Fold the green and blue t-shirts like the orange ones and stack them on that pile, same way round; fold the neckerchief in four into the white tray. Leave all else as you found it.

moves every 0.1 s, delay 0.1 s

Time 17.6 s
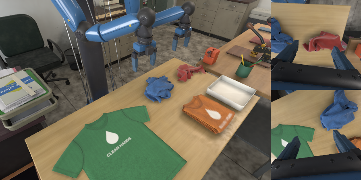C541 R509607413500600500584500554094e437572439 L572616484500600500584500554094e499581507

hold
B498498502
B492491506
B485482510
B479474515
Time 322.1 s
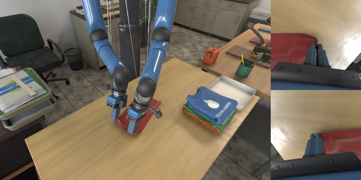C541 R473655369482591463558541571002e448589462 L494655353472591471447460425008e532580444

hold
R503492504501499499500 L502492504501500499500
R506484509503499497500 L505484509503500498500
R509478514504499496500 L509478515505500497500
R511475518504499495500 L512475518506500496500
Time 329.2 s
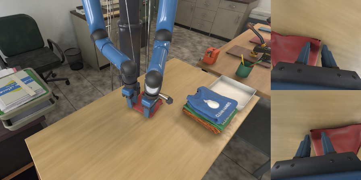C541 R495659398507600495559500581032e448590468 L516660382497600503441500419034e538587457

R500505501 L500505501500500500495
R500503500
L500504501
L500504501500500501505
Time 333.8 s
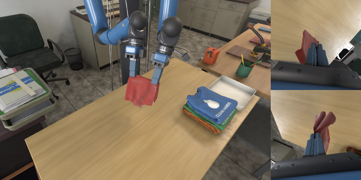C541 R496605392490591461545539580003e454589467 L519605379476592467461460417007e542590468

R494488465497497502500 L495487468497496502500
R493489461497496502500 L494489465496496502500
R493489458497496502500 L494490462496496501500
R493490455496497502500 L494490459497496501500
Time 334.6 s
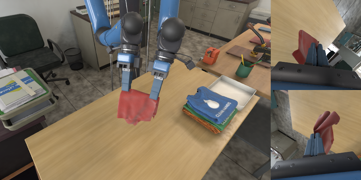C541 R489595355489586451534550580002e460580446 L514596345477587456473451417007e538580442

R493497451497497501500 L493496455496496501500
R494497460497497501500 L494497463497497501500
R495498471 L496498473498498501500
R498499485498499500500 L498499486
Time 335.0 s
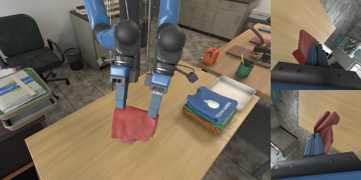C541 R485594333490584447529553580002e461572433 L511595325478584451478447418007e536571429

hold
hold
hold
hold
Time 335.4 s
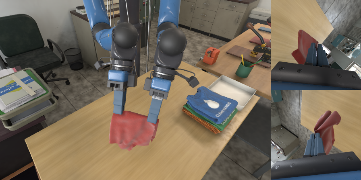C541 R485594329490583446528555579002e461571431 L510595322478584450479446418007e535569427

R500500500
L499500499
hold
hold
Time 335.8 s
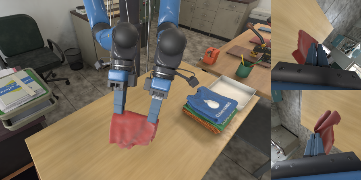C541 R485594330490583446528555579002e461571431 L510595322478584450479446418007e535569427

L500500501
hold
hold
hold
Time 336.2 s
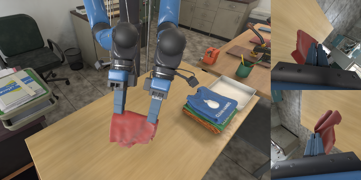C541 R485594330490583446528555579002e461571431 L510595322478584450479446419007e535569427

hold
hold
hold
hold
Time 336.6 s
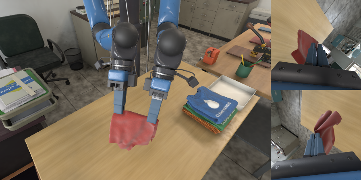C541 R485594330490583446528555579002e461571431 L510595322478584450479446419007e535569427

hold
hold
hold
R490506507501501500500 L490506507
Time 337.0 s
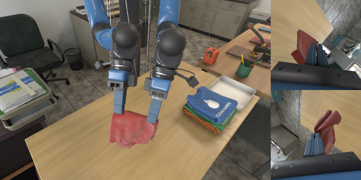C541 R485594330490583446528555579002e461571431 L510595322478584450479446419007e535569427

R480513515501502500500 L479513514501502500500
R473521520501502499500 L472520519501503499500
R470525523501503498500 L469524520501503499500
R471528523502504499500 L471528520502503499500
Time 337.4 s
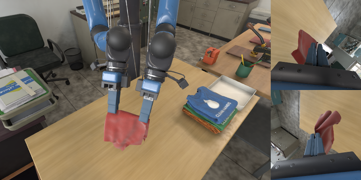C541 R478600335489584447530553579002e456576436 L503600327477584451477447419007e532572431

R476529521502503499500 L475530518502504500500
R482531518502503499500 L480531514502504500500
R487533516502504499500 L485533512503505499500
R490535514503505499500 L489534509503506499500
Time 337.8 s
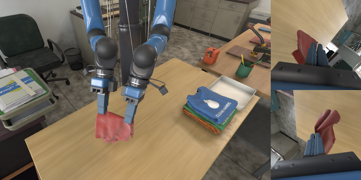C541 R467613345489586450535550579002e450583447 L491614335476586455472450418007e529575436

R492536513504506499500 L491536508503506499500
R496531515504505498500 L494531510504505498500
R501523518504503498500 L498523514504504498500
R508517525504501498500 L506516523504502498500
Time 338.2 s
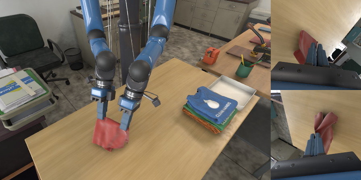C541 R463629352487589457543545578002e447586454 L487630339474589463463456418007e528576437

R515513532505500498500 L515513532505501498500
R519512534505499497500 L520512534505500498500
R519513533505499497500 L520513534505500498500
R517516531505500498500 L517516532505501497500
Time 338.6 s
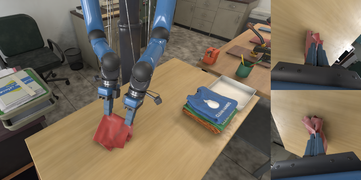C541 R469635363490592462545538581002e447588460 L492636351477592469461462416007e531581445

R515520529505500498500 L514520529505501497500
R513522527506499497500 L513522526505500497500
R513522525506499497500 L513523525505500497500
R512522524505500497500 L512523524506500498500
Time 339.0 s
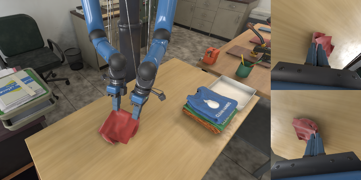C541 R476643377493595469545530584002e446590467 L499644364480595476459470414007e535586455

R511522522505500497500 L511522522506500498500
R509521519505499497500 L510520519505501497500
R508518516504499498500 L508518516504501497500
R506514512503499498500 L506515512503500498500
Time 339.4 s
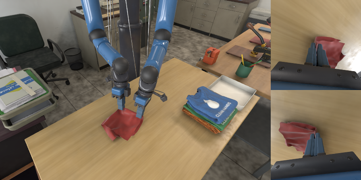C541 R481653386498597477546522586002e445591470 L504654374484597484457478412007e537588459

R504511508503500498500 L504511508503500499500
hold
R500501501
L500500500
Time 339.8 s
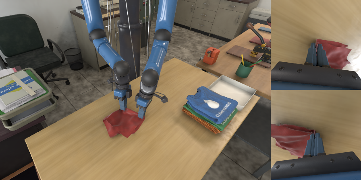C541 R483658390500598480546518587002e445591471 L506659378486598488456483412007e537588460

hold
R501501502 L501500502
R506501512501500500500 L505500511501500499500
R511501522502499499500 L511500522502500499500
R514501530503499498500 L515501530502500499500
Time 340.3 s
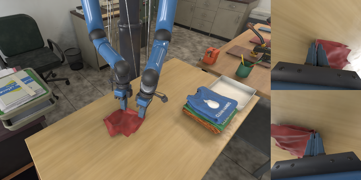C541 R484658392500598481546517587002e445591472 L507659380486598489456484412007e538589462

R516501532504500498514 L515501532503500499500
R512501525504500498505 L512500524503500498500
R508501515503500498515 L507500514503500498510
R504501507503499499500 L503501507503500499500
